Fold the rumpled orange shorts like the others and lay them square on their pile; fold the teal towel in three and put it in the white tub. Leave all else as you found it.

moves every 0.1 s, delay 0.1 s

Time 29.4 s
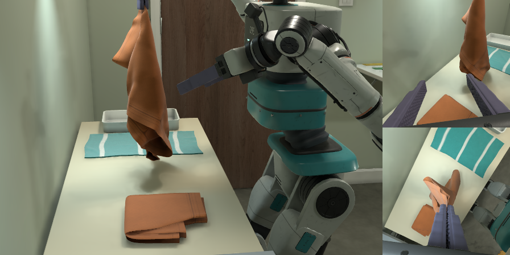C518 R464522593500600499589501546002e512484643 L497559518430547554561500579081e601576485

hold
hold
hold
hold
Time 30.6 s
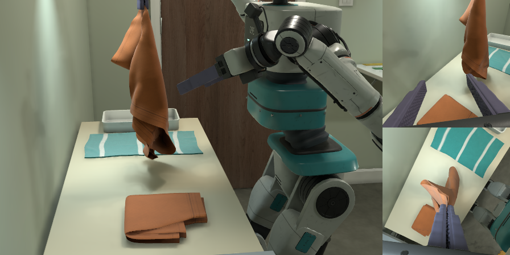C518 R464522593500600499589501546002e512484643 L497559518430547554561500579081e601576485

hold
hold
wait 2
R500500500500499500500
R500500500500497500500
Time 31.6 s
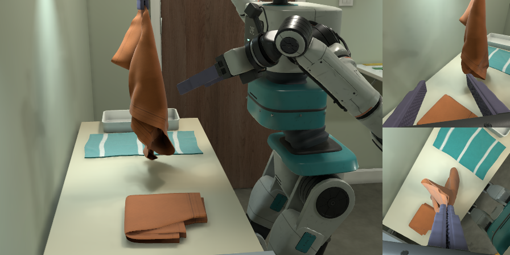C518 R464522593500600499584501554002e511485643 L497559518430547554561500579081e601576485

R499501499500487500500
R500500499500486500500
R500500499500485500500
R499500498500484500500
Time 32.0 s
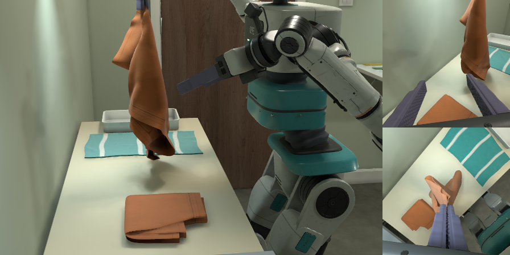C518 R464522592500600500571501570002e510486643 L497559518430547554561500579081e601576485

R499500498500484500500
R499500499500485500500
R500500500500485500500
R500500499500485500500
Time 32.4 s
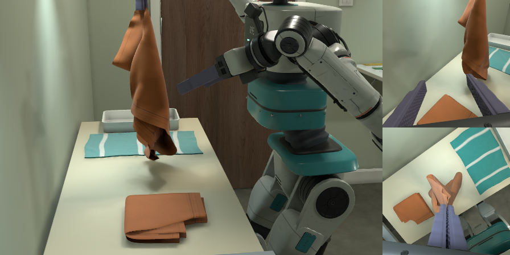C518 R463523592500600500550500587002e509487642 L497559518430547554561500579081e601576485

R499500499500485500500
R499501499500485500500
R500501499500485500500
R500500499500485500500
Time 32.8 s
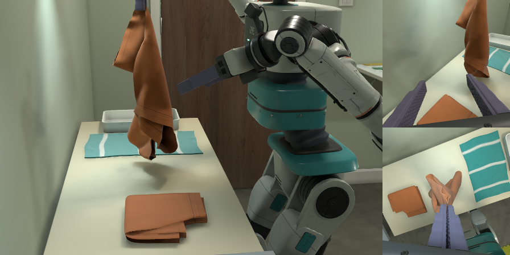C518 R463523591500600500531500595002e509488642 L497559518430547554561500579081e601576485

R499500499500485500500
R499500498500485500500
R500500498500485500500
R500500499500485500500
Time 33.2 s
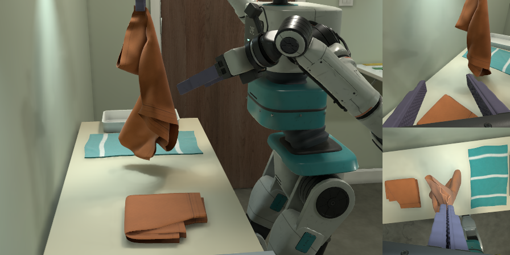C518 R463523590500600500508500600002e508489641 L497559518430547554561500579081e601576485

R500501499500485500500
R500501499500484500500
R500500499500484500500
R500500499500485500500
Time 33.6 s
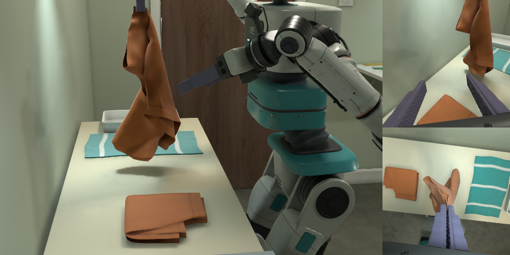C518 R463524590500600500484500599002e507489641 L497559518430547554561500579081e601576485

R500500498500485500500
R500500499500485500500
R500500499500485500500
R500501499500485500500
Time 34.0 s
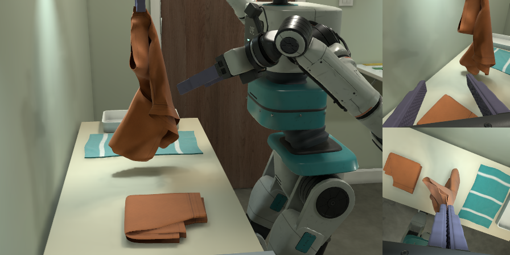C518 R462524589500600500459500591002e507490640 L497559518430547554561500579081e601576485

R500501498500485500500
R499500499500485500500
R500500499500485500500e496505500
R500500499500486500500
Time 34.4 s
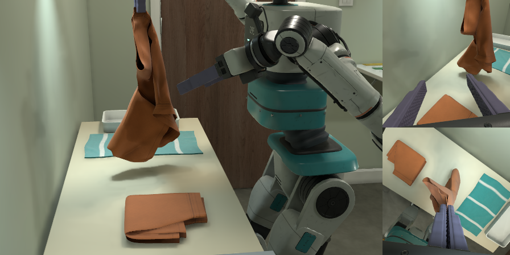C518 R462524589500600500441500581002e506491639 L497559518430547554561500579081e601576485

R500500500500491500500
hold
R500500500500499500500
hold
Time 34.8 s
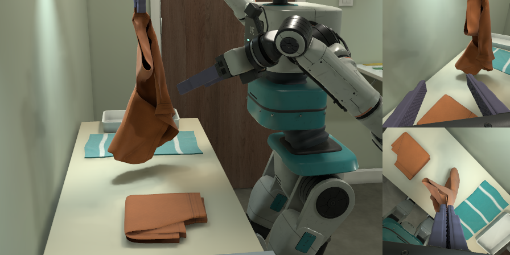C518 R462524589500600499433500574002e506492639 L497559518430547554561500579081e601576485

hold
hold
hold
hold
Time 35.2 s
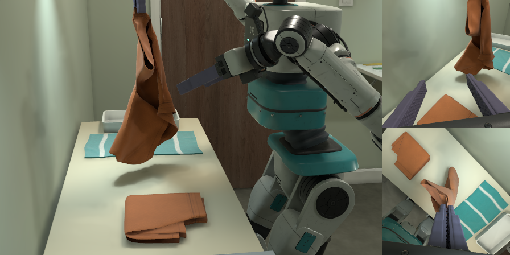C518 R462524589500600499433500574002e506492639 L497559518430547554561500579081e601576485

R501499500
hold
R501500500
hold
hold
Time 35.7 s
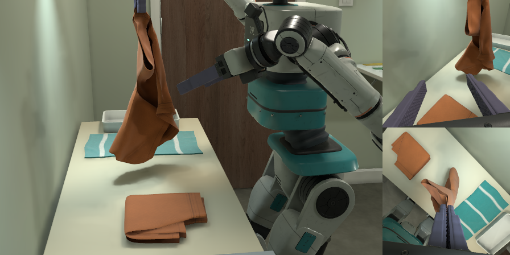C518 R462524589500600499433500574002e506492640 L497559518430547554561500579081e601576485

hold
hold
hold
hold
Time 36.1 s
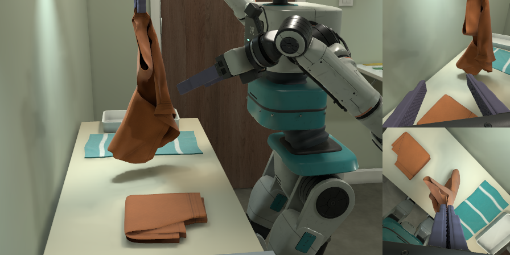C518 R462524589500600499433500574002e506492640 L497559518430547554561500579081e601576485

hold
hold
hold
hold
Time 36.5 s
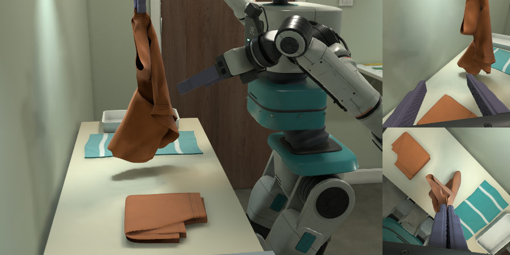C518 R462524589500600499433500574002e506492640 L497559518430547554561500579081e601576485

hold
hold
hold
R500499500500499500500
R501499500500497500500
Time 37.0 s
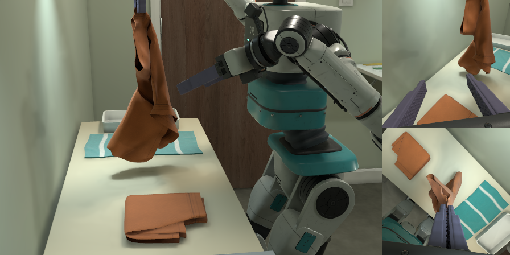C518 R462524589500600499432500574002e506492640 L497559518430547554561500579081e601576485

R501500501500495500500
R500500501500494500500
R500500501500494500500
R501500501501492500500
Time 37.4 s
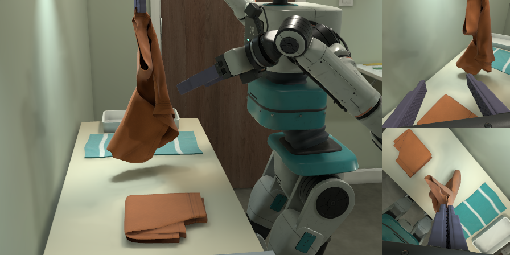C518 R463524589500600499426500568002e505491640 L497559518430547554561500579081e601576485

R501500502501490500500
R501500502500489500500
R501500503500489500500
R501500502500489500500
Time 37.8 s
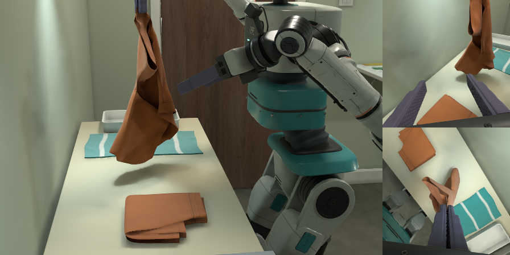C518 R463524590500600500416500555002e505491642 L497559518430547554561500579081e601576485

R502501501500489500500
R502501502500489500500
R501501503500489500500
R501501502500488500500
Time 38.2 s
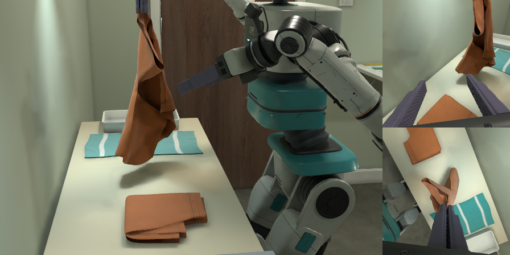C518 R464525591499600500408500540002e504490645 L497559518430547554561500579081e601576485

R501501502500488500500
R501501502500489500500
R501502503500489499500
R501502502501489499500
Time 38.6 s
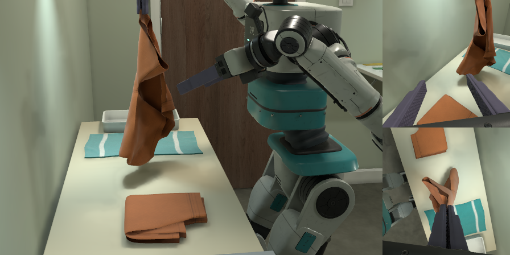C518 R464526592500600500403500523002e503490647 L497559518430547554561500579081e601576485

R501501502501489500500
R502501502500489500500
R502501503500489500500
R501502503500489500500
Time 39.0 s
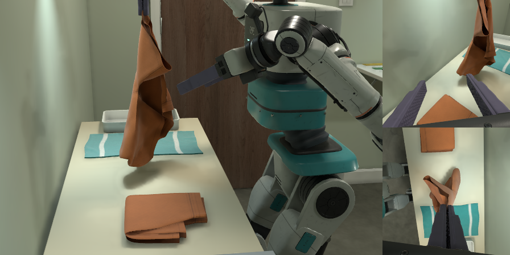C518 R465526593500600500400500506002e503491649 L497559518430547554561500579081e601576485

R501502502500488500500
R501502502500488500500
R501502502500489500500
R501502502500489500500
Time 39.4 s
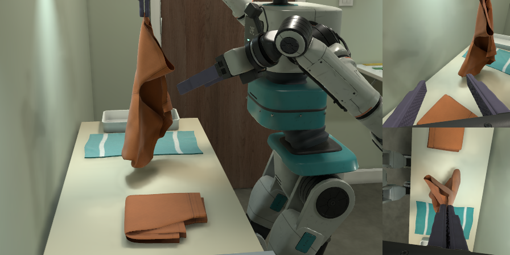C518 R465527594500600500401500488002e501491651 L497559518430547554561500579081e601576485

R501502502500489500500
R501502503500489500500
R501503503500489500500
R501503502500489500500
